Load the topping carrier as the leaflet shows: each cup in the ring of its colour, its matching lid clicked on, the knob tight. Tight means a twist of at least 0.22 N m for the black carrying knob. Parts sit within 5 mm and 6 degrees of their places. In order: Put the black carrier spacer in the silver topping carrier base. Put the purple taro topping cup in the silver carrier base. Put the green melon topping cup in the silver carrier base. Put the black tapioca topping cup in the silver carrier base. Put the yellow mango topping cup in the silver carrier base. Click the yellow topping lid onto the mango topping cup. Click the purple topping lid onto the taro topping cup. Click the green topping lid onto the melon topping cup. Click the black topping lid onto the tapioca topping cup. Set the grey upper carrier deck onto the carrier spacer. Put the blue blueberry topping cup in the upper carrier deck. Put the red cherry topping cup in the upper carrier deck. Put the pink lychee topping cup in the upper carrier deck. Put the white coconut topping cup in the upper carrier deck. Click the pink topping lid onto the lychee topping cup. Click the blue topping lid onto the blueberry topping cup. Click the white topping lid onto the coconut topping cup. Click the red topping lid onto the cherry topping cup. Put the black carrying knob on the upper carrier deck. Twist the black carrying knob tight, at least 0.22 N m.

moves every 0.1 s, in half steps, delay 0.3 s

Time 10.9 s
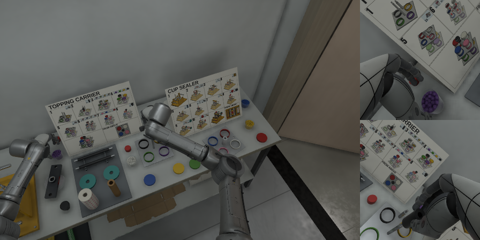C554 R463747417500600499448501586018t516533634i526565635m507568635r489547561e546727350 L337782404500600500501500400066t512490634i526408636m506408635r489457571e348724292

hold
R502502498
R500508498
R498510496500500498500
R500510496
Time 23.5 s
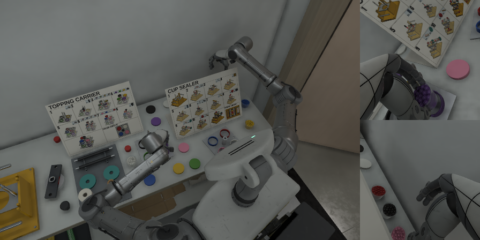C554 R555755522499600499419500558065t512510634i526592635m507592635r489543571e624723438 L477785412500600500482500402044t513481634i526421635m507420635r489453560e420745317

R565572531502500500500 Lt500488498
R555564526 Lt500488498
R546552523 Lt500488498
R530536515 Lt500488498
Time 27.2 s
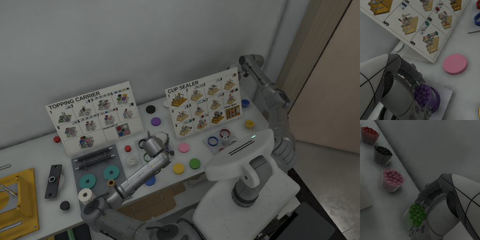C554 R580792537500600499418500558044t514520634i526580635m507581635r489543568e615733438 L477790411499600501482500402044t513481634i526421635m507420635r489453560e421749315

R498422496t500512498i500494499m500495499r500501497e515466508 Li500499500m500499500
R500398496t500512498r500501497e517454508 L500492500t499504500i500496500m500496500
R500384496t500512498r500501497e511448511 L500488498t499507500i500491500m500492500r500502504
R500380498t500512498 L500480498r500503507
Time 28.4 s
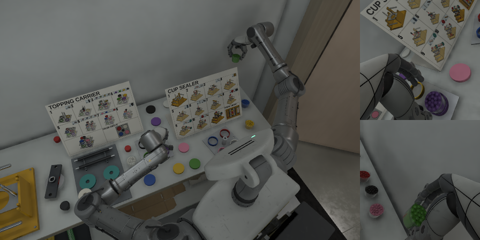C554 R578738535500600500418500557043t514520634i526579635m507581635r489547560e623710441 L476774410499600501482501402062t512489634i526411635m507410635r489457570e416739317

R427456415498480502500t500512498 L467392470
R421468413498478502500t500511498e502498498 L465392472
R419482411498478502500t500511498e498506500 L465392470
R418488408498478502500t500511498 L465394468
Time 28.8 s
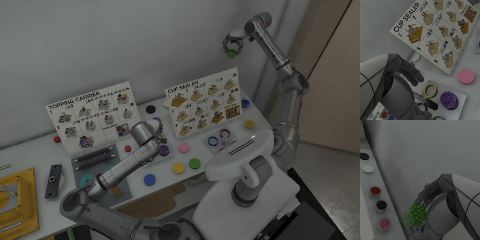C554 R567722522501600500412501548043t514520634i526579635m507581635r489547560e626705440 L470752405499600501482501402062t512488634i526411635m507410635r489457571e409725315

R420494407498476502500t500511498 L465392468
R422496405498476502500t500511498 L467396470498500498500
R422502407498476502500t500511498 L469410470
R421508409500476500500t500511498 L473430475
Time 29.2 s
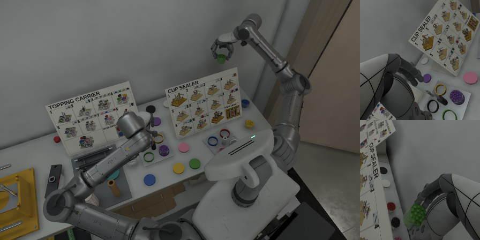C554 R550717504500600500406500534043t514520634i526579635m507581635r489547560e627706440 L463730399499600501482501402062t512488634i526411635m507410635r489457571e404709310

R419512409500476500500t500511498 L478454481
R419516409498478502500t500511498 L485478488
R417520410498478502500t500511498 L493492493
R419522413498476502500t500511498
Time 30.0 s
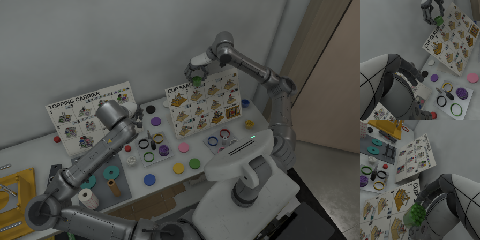C554 R517722467501600500400501502043t514520634i526579635m507581635r489547560e614714444 L454708392500600500482500402062t512488634i526411635m507410635r489457571e401694303

R425528413500476500500t500511498
R425532413498478500500t500511498
R425534413498478502500t500511498
R427536417500478502500t500511498
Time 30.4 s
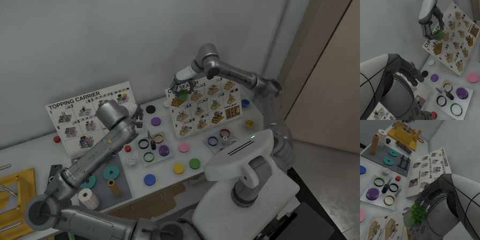C554 R501727450500600500401500485043t514520634i526579635m507581635r489547560e601719446 L454708392500600500482500402062t512488634i526411635m507410635r489457571e401694303

R427538417500478502500t500511498
R429542418500478502500t500511498
R431544418500480502500t500511498
R434548420500484502500t500511498
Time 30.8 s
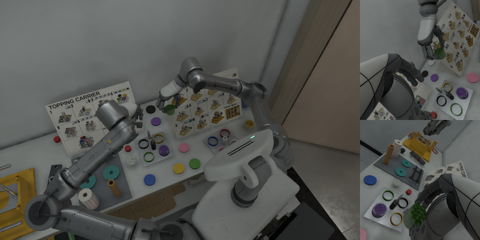C554 R485735432501600500405501469043t514520634i526579635m507581635r489547560e585725446 L454708392500600500482500402062t512488634i526411635m507410635r489457571e401694303

R438556425500486502500t500511498
R439566431500490502500t500511498
R446574442500494502500t500511498
R459584455500496502500t500511499
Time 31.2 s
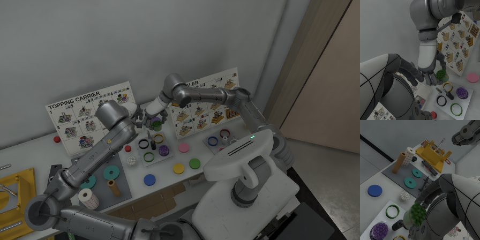C554 R470745416501600500410501456043t514520634i526579635m507581635r489547560e569731443 L454708392500600500482500402062t512488634i526411635m507410635r489457571e401694303

R477596475t500511499
R493598491t500511498
R502592498t500511498
R504574500t500511498
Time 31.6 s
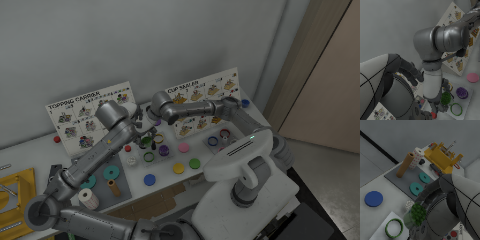C554 R458760403501600499413501450043t514520634i526579635m507581635r489547560e558740436 L454708392500600500482500402062t512488634i526411635m507410635r489457571e401694303

R504552500t500511498
R502532502t500511498 L502498498
R502514500t500511498
R502502498t500511498
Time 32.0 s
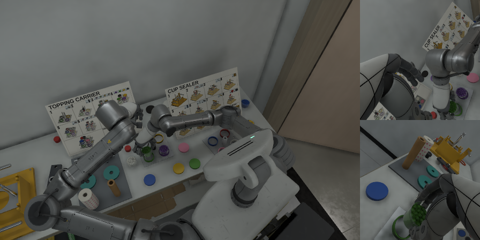C554 R457779402501600499413500450043t514521634i526579635m507581635r489547560e561750431 L454708392500600500482500402062t512488634i526411635m507410635r489457571e401694303

Rt500511498
Rt500511498
Rt500511498
R502498500t500511498
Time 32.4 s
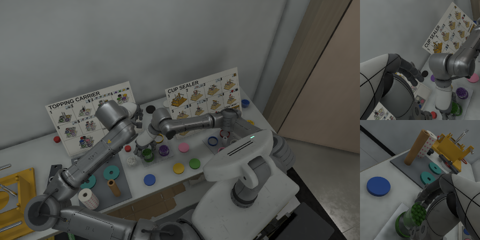C554 R457784402500600499413500450043t514521634i526579635m507581635r489547560e562752430 L454708392500600500482500402062t512488634i526411635m507410635r489457571e401694303

R504498502t500511499 L504498500
Rt500511499e496504496
Rt500511499
R502500498t500511498
Rt500511498
Rt500511498
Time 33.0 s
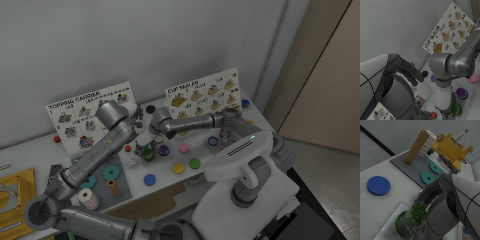C554 R457784402500600499413500450043t514520634i526579635m507581635r489547560e562752430 L454708392500600500482500402062t512488634i526411635m507410635r489457571e401694303

R504504498t500511498
R506512499t500511498
R506518499502500500500t500511498m500493498
R504518498t500511498
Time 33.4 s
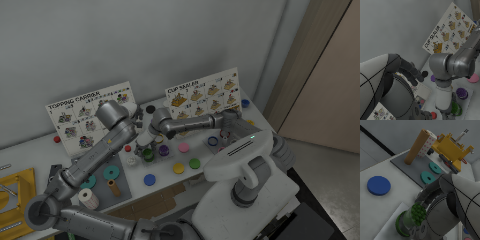C554 R457784402500600499413500450043t514521634i526579635m507581635r489547560e562753429 L454708392500600500482500402062t512488634i526411635m507410635r489457571e401694303

R502518498t500511498
R502516500t500511498
R502510500t500511498
R502504498t500511498
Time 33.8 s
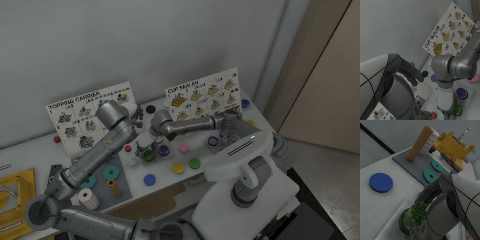C554 R458788402500600500413500450043t514520634i526579635m507581635r489547560e563755429 L454708392500600500482500402062t512488634i526411635m507410635r489457571e401694303

Rt500511498
Rt500511498
Rt500509499m500495499
R502496500t500504500i500498500m500498500
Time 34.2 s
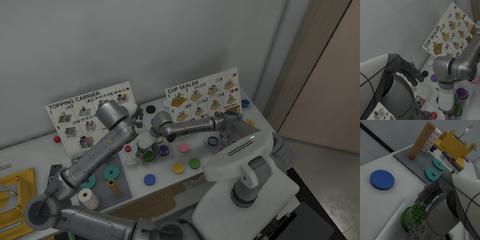C554 R458790402500600500413500450043t514520634i526579635m507581635r489547560e564756428 L454708392500600500482500402062t512488634i526411635m507410635r489457571e401694303

Rt500499500i500501500m500501500
R502496500
Ri500501500m500501500
R502496500t500499500i500501500m500501500
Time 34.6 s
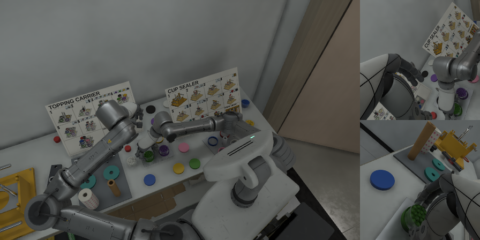C554 R458790402500600500413500450044t513520634i526579635m507581635r489547560e564756428 L454708392500600500482500402062t512488634i526411635m507410635r489457571e401694303

R502496498t500498500i500503500m500502500
R502492498t499494500i500507500m500506500r500499502
R502488498t499492500i500508500m500507500r500497506
R504476500t499495500r500497507
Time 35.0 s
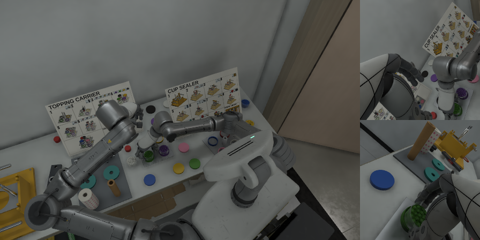C554 R458790402500600500413500450047t513518634i526581635m507583635r489547560e564755428 L454708392500600500482500402062t512488634i526411635m507410635r489457571e401694303

R506466499m500502500r500498507
R528454499i499502500r500499505
R557446498r500500504
R584446503t500499500i499503500m500502500 L504498498
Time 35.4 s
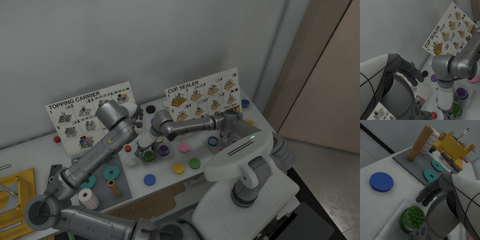C554 R458787402500600500413500450062t512511634i526589635m507590635r489544566e563755429 L454708392500600500482500402062t512488634i526411635m507410635r489457571e401694303

R601452511i500502500
R601466529
R591476548t500499500
R573484570
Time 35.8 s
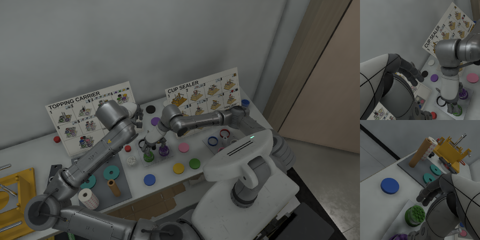C554 R471776403499600501413500450063t512511634i525591635m507591635r489544571e572751433 L454708392500600500482500402062t512488634i526411635m507410635r489457571e401694303

R555490589
R538500591e541474511
R525504581498500498500e523484507
R516506558
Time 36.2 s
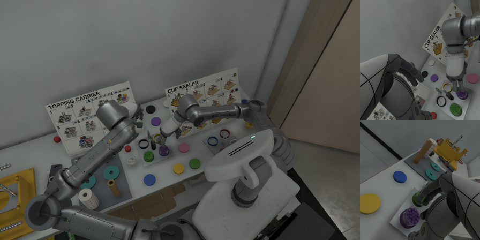C554 R488771414499600500413500450065t512510634i526592635m507592635r489544571e591745437 L455708392500600500482500402062t512488634i526411635m507410635r489457571e401694303

R508506535
R504504517
hold
hold
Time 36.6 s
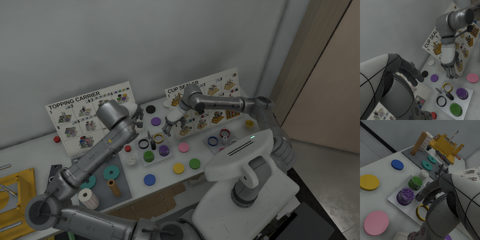C554 R493773430500600499413500450065t512510634i526592635m507592635r489544571e598741439 L454708392500600500482500402062t512488634i526411635m507410635r489457571e401694303

hold
hold
hold
R498498496
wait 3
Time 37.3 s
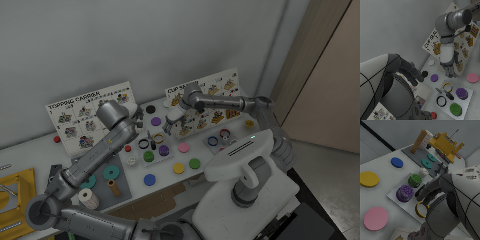C554 R493773431500600499413500450065t512510634i526592635m507592635r489544571e598741439 L455708392500600500482500402062t512488634i526411635m507410635r489457571e401694303

B500500498
B500499490
B500497477
B500496464
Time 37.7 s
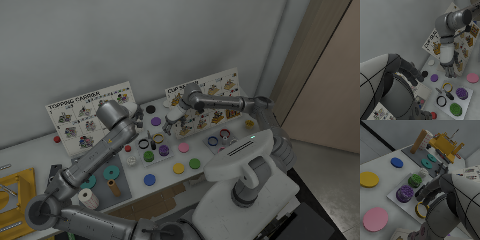C554 R493773431500600499413500450065t512510634i526592635m507592635r489544571e598741439 L455708392500600500482500402062t512488634i526411635m507410635r489457571e401694303

B500495452
B500494441
B500492432
B500492426
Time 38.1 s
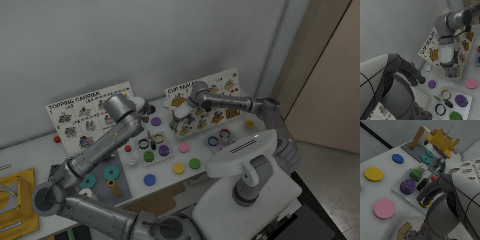C554 R504773436501600500410500457065t512510634i526592635m507592635r489544571e607741437 L463708400500600500475500403062t512488634i526411635m507410635r489457571e402694313

B500491424
B500491422
B500492424
B499492428
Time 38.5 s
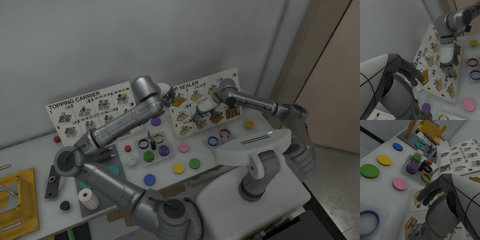C554 R535773445500600499403500476065t512510634i526592635m507592635r489544571e635741426 L488708419500600500456500410062t512488634i526411635m507410635r489457571e410694343

B500493436
B500494445
B500495456
B500496469
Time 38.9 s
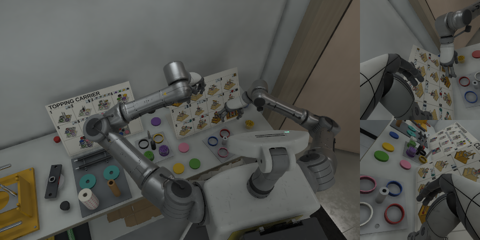C554 R570773448500600499400500498065t512510634i526592635m507592635r489544571e664741407 L518708432500600500437500422062t512488634i526411635m507410635r489457571e426694376

B500498483
B500499491
B501499488
B502498476
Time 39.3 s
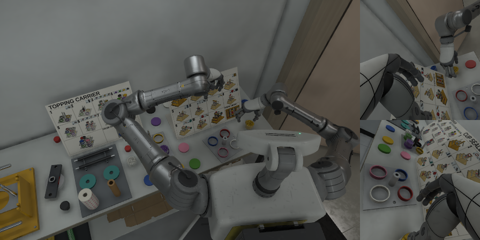C554 R589773446500600499400500509065t512510634i526592635m507592635r489544571e679741393 L535708436500600500429500430062t512488634i526411635m507410635r489457571e439694393

B503497462
B503496450
B504495439
B504494432
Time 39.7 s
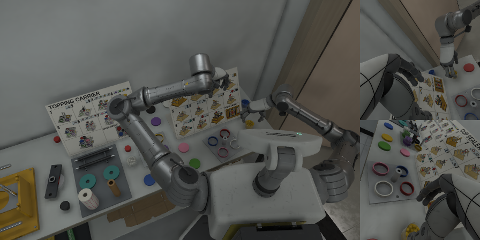C554 R596773445500600499401500515065t512510634i526592635m507592635r489544571e683741388 L542708438500600500425500434062t512488634i526411635m507410635r489457571e444694399

L500498496 B505493426
B505493423
B505493422
B504493424
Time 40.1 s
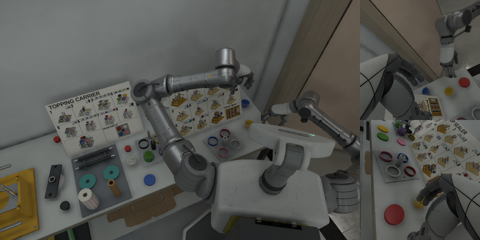C554 R624773438500600499405500532065t512510634i526592635m507592635r489544571e698741368 L570708441500600500414500448062t512488634i526411635m507410635r489457571e464694420

B504494429
B504495437
B504495447
B503496458
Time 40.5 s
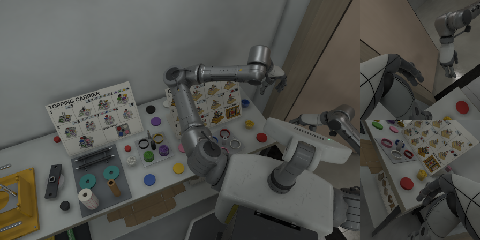C554 R656773423500600499415500553065t512510634i526592635m507592635r489544571e712741338 L604709438500600500405500469062t512488634i526411635m507410635r489457571e496694441

B502497470
B501499484
hold
R496498500
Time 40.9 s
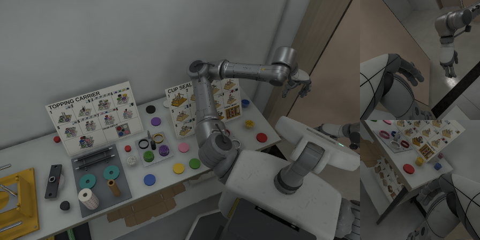C554 R674773410499600500423500564065t512510634i526592635m507592635r489544571e717741315 L625709432500600500401500483062t512488634i526411635m507410635r489457571e520694451

hold
hold
hold
hold
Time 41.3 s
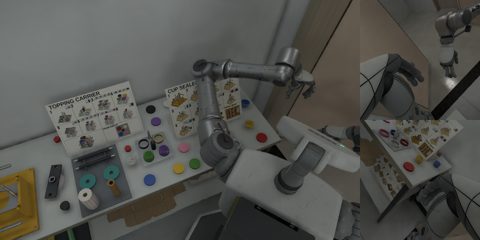C554 R676773408500600500425500566065t512510634i526592635m507592635r489544571e718741311 L626708431500600500401500485062t512488634i526411635m507410635r489457571e525694453

hold
Le496492500
Le482460496
L498498498e469426491
Le463412486
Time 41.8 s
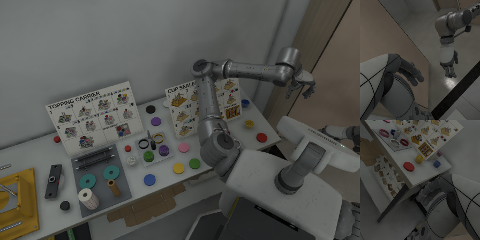C554 R676773408500600499425500566065t512510634i526592635m507592635r489544571e718741311 L627709431500600500401500484062t512488634i526411635m507410635r489457571e525694453

Le468410480
Le474412477
Le479416474
Le485420472
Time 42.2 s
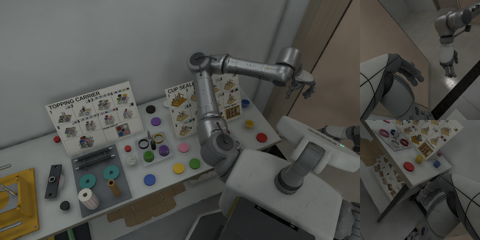C554 R676773408500600499425500566065t512510634i526592635m507592635r489544571e718741311 L627709431500600500401500485062t512488634i526411635m507410635r489457571e519681451

Le489422469
Le496424467
Le500426466
Le504428464
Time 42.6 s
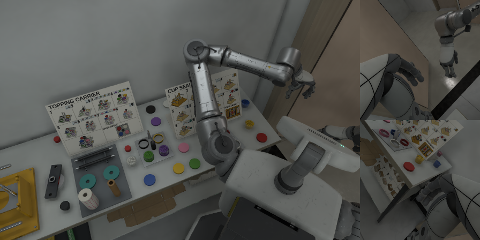C554 R676773408500600499425500566065t512510634i526592635m507592635r489544571e718741311 L627709431500600500401500485062t512488634i526411635m507410635r489457571e515663445

Le508434463
Le507458475
hold
hold
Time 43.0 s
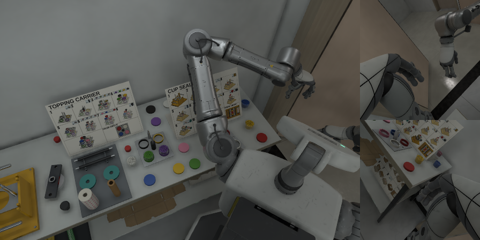C554 R676773408500600499425500566065t512510634i526592635m507592635r489544571e718741311 L627709431500600500401500485062t512488634i526411635m507410635r489457571e514647438

hold
hold
L491500509t500502500i499497500m500498500
L479504524500498500500
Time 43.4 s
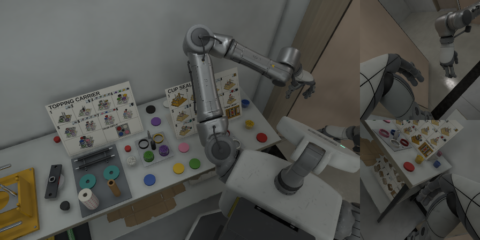C554 R676773408500600499425500566065t512510634i526592635m507592635r489544571e718741311 L627708431500600500401500484062t512488634i526411635m507410635r489457571e514641434

L464510548500496500500
L452512569500496500500
L440514584500494500500e454524501
L435514594500494500500e452522497
